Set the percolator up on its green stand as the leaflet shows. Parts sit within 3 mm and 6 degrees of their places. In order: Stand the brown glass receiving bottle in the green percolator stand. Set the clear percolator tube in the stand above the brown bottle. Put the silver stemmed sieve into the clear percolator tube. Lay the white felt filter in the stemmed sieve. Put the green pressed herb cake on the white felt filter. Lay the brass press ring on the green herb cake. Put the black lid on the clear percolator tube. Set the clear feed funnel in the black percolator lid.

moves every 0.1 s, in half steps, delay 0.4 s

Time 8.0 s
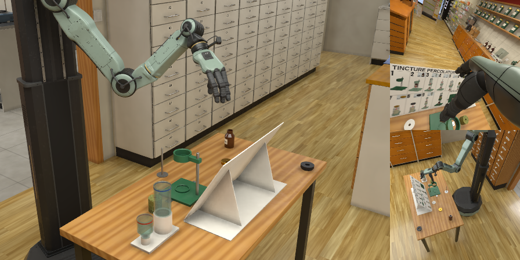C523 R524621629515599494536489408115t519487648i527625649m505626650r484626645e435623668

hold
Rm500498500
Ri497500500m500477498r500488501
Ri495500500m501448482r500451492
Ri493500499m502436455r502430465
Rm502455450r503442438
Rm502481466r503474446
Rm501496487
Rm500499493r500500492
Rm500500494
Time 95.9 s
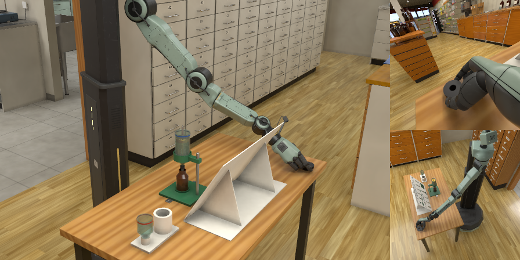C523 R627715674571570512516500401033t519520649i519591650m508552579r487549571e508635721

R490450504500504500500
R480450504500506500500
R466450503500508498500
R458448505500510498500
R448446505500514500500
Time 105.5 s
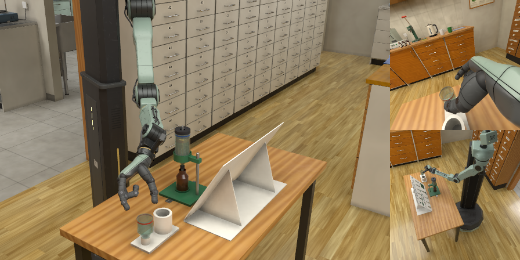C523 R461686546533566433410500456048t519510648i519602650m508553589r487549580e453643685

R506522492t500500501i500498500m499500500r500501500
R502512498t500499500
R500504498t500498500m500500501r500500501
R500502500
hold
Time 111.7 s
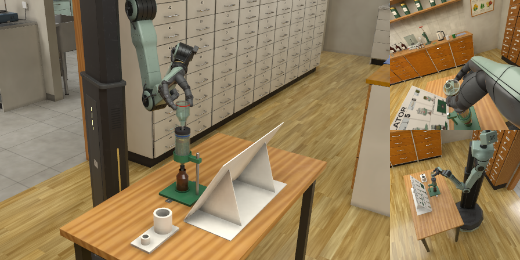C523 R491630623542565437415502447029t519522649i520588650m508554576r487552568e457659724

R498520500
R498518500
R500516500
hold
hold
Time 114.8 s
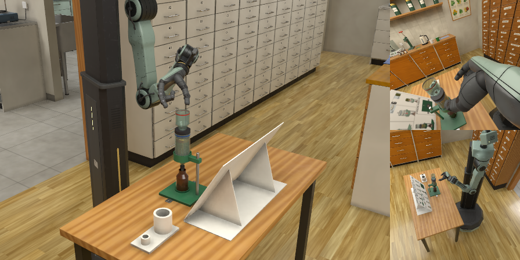C523 R485636647529565430406503465044t519512649i520599650m508553589r487548580e449662739

R500500502
hold
hold
hold
hold
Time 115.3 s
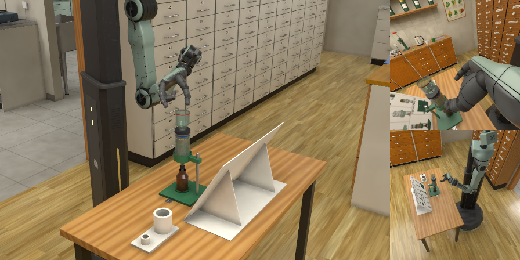C523 R485638652524566429405503470044t519512649i520599650m508553589r487548580e448662740

hold
hold
hold
hold
hold
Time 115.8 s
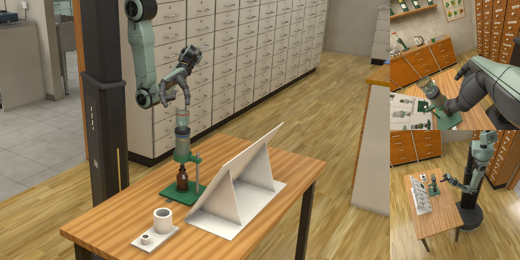C523 R485638652524566428404503471044t519512649i520599650m508553589r487548580e449662740

hold
hold
hold
hold
hold
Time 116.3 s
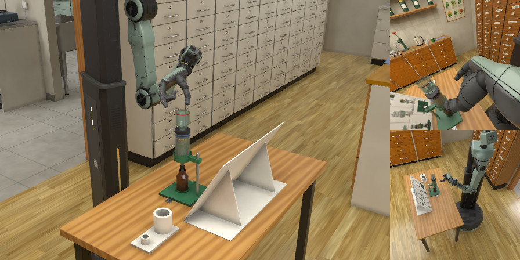C523 R485638652524566428404503471044t519512649i520599650m508553589r487548580e449662740

done
